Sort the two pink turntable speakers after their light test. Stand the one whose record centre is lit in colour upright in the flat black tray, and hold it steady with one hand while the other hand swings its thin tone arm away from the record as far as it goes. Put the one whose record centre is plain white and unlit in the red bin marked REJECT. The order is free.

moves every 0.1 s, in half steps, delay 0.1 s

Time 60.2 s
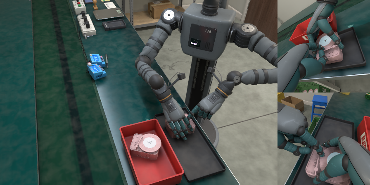C541 R548705437544588518527506404083t511500626i526598627m502598628r485630611l464620589e504681513 L565703442482598502578513561000t533422594i529389621m505460564r490462559l478463554e660652459

hold
L498500504i498506502
L496500502i498507502
L494498500
L494496500
L494494502i499504501
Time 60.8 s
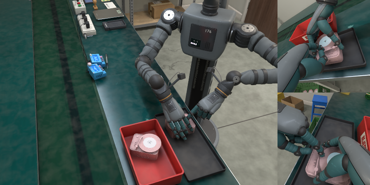C541 R547705437544588518527506404083t511500626i526598627m502598628r485630611l464620589e504681513 L564702442482598502578513561000t533422594i528392622m505460564r490462559l478463554e659652458

L496490502
L498484504
L500480504
L504478504i501497499
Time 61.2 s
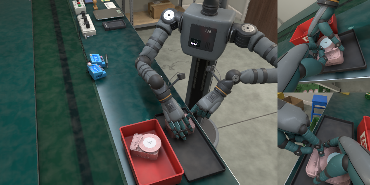C541 R547705437544588518527506404083t510500626i526598627m502598628r485630611l464620589e504681513 L563701442482598502578512562000t533422594i527395623m505460564r490462559l478463554e658652458

L506474502i501495499
L510470497502498502500
L512466493504494502500
L513462487504494502500
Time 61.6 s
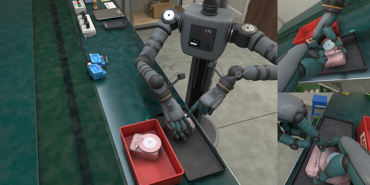C541 R547705437544588518527506404083t510500626i526598627m502598628r485630611l464620589e504681513 L565695442482598503577513562000t533422594i528391622m505460564r490462559l478463554e660649459

L512460479502494504500
L514458475504494504500
L514458471504492504500
L513460465504492504500
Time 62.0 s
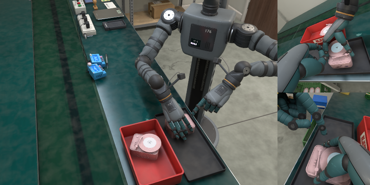C541 R547705437544588518527506404083t510500626i526598627m502598628r485630611l464620589e504681513 L568687437479598505574512566000t533422594i528390622m505460564r490462559l478463554e663646460

L511462463504492504500
L509464463504492504500
L507470463504492504500
L505472462504492504500
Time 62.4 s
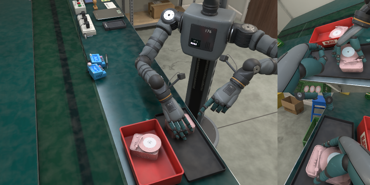C541 R547705437544588518527506404083t510500626i526598627m502598628r485630611l464620589e504681513 L570678429476597507569512571000t533422594i528390622m505460564r490462559l478463554e663644461

L505476460504492504500
L503480460504494504500
L501482462502494504500
L497486464502492504500
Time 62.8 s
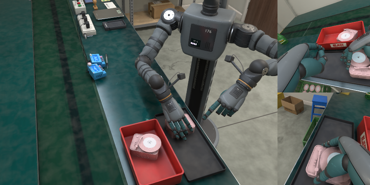C541 R547705437544588518527506404083t510500626i526598627m502598628r485630611l464620589e504681513 L571673419473596510565511575000t533422594i528390622m505460564r490462559l478463554e661643459

L498488468504492502500
L496490474504494502500
L497492482502496502500
hold
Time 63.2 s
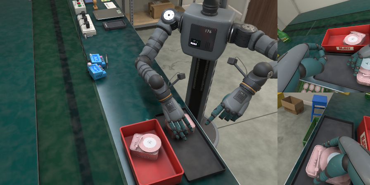C541 R547705437544588518527506404083t510500626i526598627m502598628r485630611l464620589e504681513 L571670411470595511561510579000t533422594i528390622m505460564r490462559l478463554e658643457

hold
Rt499508501i500501500m500504500
Rt497488496i502510497m500512498 L498500502
Rt497482494i502510497m500513498
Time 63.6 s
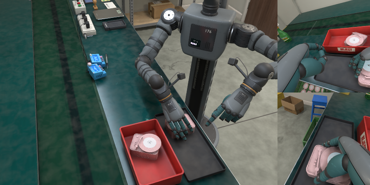C541 R547705437544588518527506404085t509501626i526600626m502601628r485630611l464620589e504681513 L571670410470595511560510579000t533422594i528390622m505460564r490462559l478463554e657643457

Ri503510496m500512497
Rt499493497i499511495m501511497
R500502504t499500500i496509496m502508498
Rt500502501i495505497
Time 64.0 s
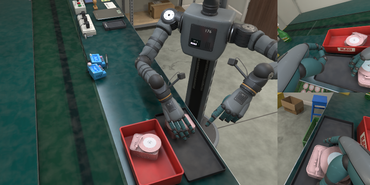C541 R547705437544588518527506404096t506484620i527614621m502618624r485630611l464620589e504681513 L571670410470595511560510579000t533422594i528390622m505460564r490462559l478463554e657643456

Rm501501499
Rt500499500
Ri499499501
Ri499498502
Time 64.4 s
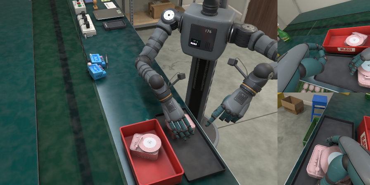C541 R547705437544588518527506404096t506485621i523617619m504620623r485630611l464620589e504682513 L571670410470595511560510579000t533422594i528390622m505460564r490462559l478463554e657643456

Ri499500500
R498496502t500499500
R498484502
R498472502
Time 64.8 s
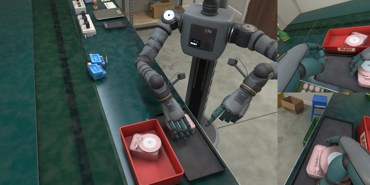C541 R547704437544588518527506404096t506483620i522617619m504620623r485630611l464620589e504681513 L571670410470595511560510579000t533422594i528390622m505460564r490462559l478463554e657643456

R496464502
R496460504
R496454504
R494450506
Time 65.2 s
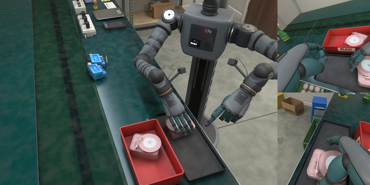C541 R547697437544588518527506404096t506483620i522617619m504620623r485630611l464620589e503679511 L571670410470595511560510579000t533422594i528390622m505460564r490462559l478463554e657643456

R488448507
R481448509500504500500
R475448516500508500500
R472448522500510500500
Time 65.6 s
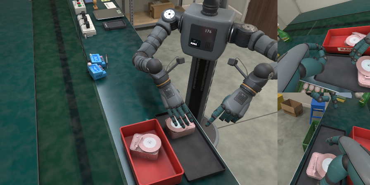C541 R544685438544588517524506403096t506483620i522617619m504620623r485630611l464620589e501674510 L571670410470595511560510579000t533422594i528390622m505460564r490462559l478463554e657643456

R464452529500512498500
R457458535500514498500
R451466538500514500500
R449474538502514500500
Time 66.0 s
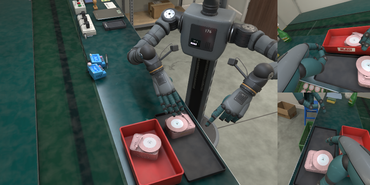C541 R535675444546588512515506401096t506483620i522617619m504620623r485630611l464620589e495671514 L571670410470595511560510579000t533422594i528390622m505460564r490462559l478463554e657643456

R449478540502514500500
R447480542500514500500
R449482544500514500500
R453484542500514500500
